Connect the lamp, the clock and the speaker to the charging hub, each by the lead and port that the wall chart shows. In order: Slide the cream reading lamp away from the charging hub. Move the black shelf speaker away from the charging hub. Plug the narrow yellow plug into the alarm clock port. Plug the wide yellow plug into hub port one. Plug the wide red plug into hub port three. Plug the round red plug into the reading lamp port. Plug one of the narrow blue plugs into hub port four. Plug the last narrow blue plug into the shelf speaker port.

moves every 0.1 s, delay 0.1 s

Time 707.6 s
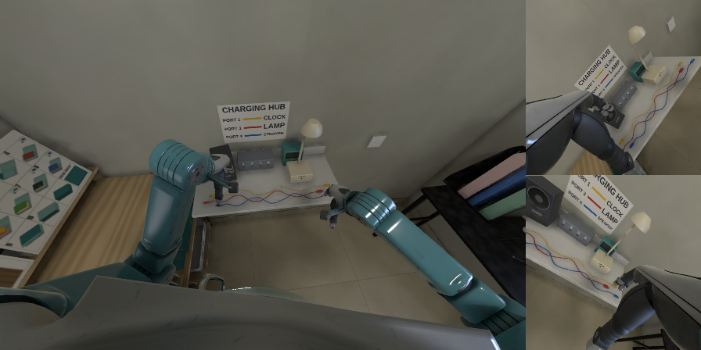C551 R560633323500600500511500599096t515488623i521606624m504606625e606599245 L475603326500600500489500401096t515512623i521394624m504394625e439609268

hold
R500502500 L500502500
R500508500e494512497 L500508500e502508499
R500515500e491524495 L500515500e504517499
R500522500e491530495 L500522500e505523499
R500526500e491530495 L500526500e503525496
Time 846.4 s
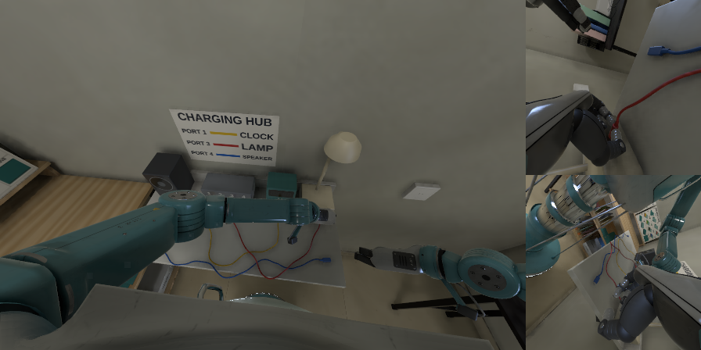C551 R579635286504591541400500510014t518526607i517567608m507544574e638546225 L554651325506587550401500511002t518467607i519444608m507456574e460588295

Lt502485492i502509492
Lt502486492i502510493m500500497
Lt501486493i502511494m500500497
Lt501491496i502507497m500500497
Lt500493497i500505497m500500497
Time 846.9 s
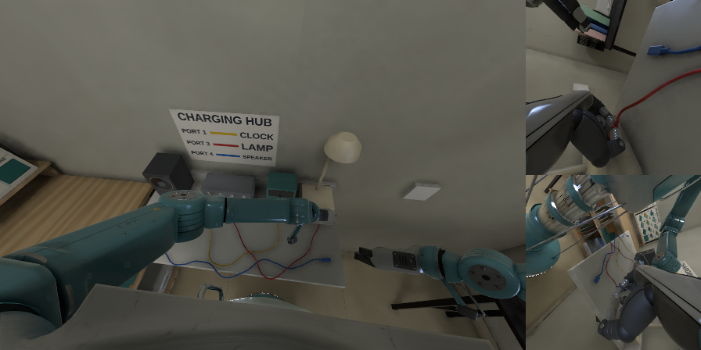C551 R579635286504591541400500510014t518526607i517567608m507544574e638546225 L554652325506587550401500511000t518465606i520444607m507456570e460588295

Lt500492496i498506497m500500497
L500499501i499505497m500500497
L499499503t501493497m500500497
L498499505m500500497
L498499506t501492496i502507496
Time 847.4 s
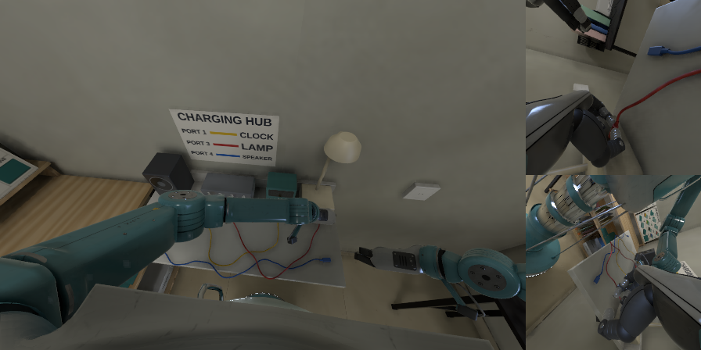C551 R579635286504591541400500510014t518526607i517567608m507544574e638546225 L554652325506587549401501511000t518465606i519444608m507456566e459588295

L498499507t501490495i502509495m500499498
L499500507t500489494i502510494
L499500507t500488493i501511493
Lt500486492i502513492
L499500506
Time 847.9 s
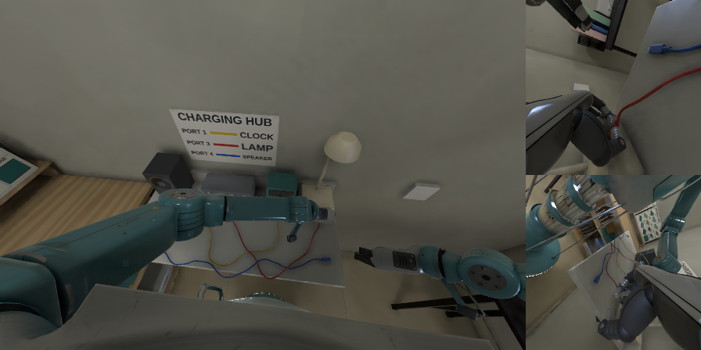C551 R580635287504591541400500510014t518526607i517567608m507544574e638546225 L554651326506587549401501511000t520464606i521444607m507455563e460588296

L500501506
hold
L498500507
hold
hold
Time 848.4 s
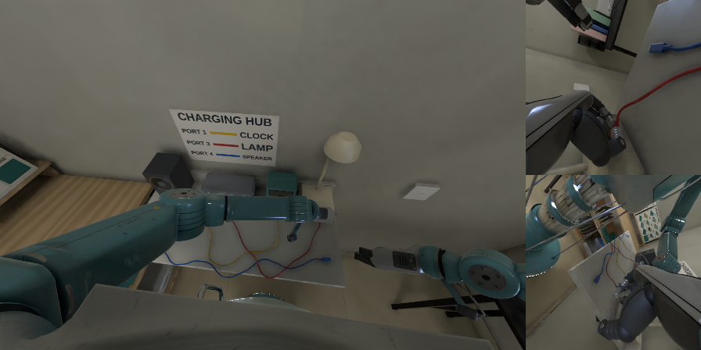C551 R579635287504591541400500510014t518526607i517567608m507544574e638546225 L554651326506587549401501511000t520464606i519444607m507455563e460587296

hold
hold
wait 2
L496499507
L495499507
hold
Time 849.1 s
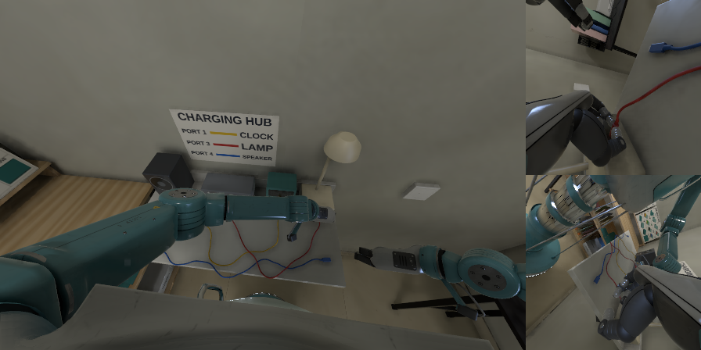C551 R579635287504591541400500510014t518526607i517567608m507544574e638546225 L554651326506587549401501511000t520464606i519444607m507455563e460587296

hold
L496501507
hold
L497501507
hold
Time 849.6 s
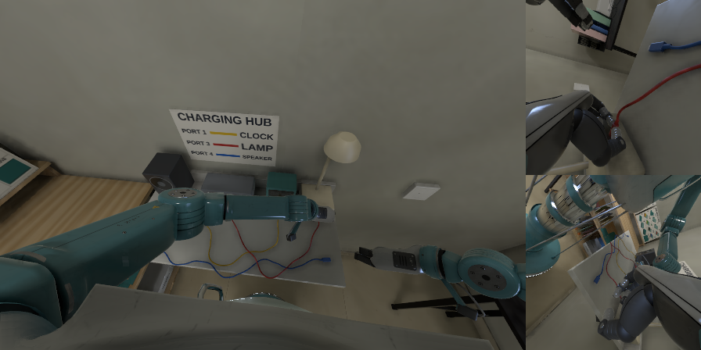C551 R579635287504591541400500510014t518526607i517567608m507544574e638546225 L554651327507587549401501511000t520464606i519444608m507455563e459587296

L496500507
hold
Lt499486493i503514491
hold
hold
L497500507
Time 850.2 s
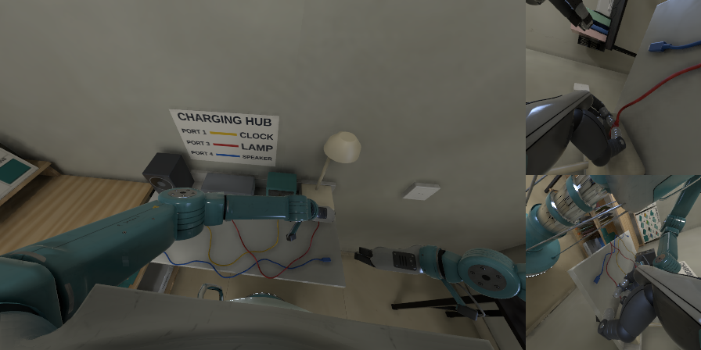C551 R579635287504591541400500510014t518526607i517567608m507544574e638546225 L554651327506587549401501511000t520464606i519444608m507455563e459587296

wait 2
L497500505
L497500504t499490494i502511493
L497500502t500497498i501504498
L497500501t500501500i500499500
Lt500502500i500499500
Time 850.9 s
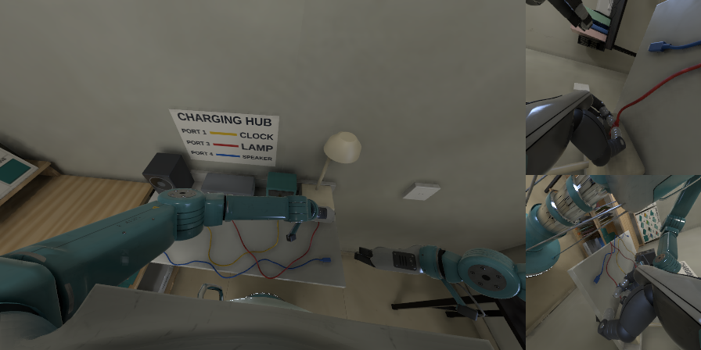C551 R579635286504591541400500510014t518526607i517567608m507544574e638546225 L553651326506587550401501511000t519464606i519443608m507455563e459588295

L498499501t500503501i499498500
L499497500t501503501i500498499
L499494500t500502500
L498491497t500502499i500498499
L498488494t499501499i499497500m500501505
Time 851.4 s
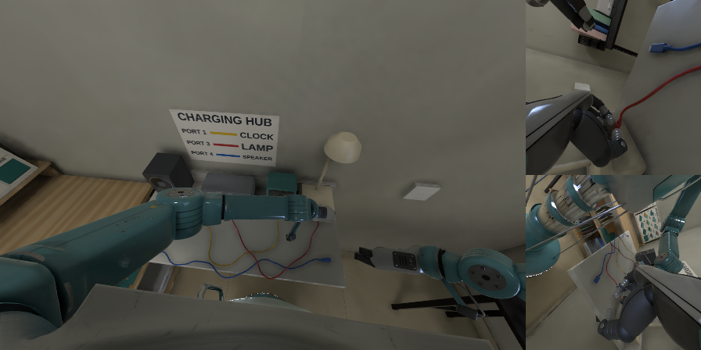C551 R579635286504591541400500510014t518526607i517567608m507544574e638546225 L553649326506587550401500511005t520467607i519440607m507455563e458587296

L498483489t499503500i499496501m500502507
L499481487t498503501m500501508
L499487491m500500506
Lt499501500m500500504
Lm500500503
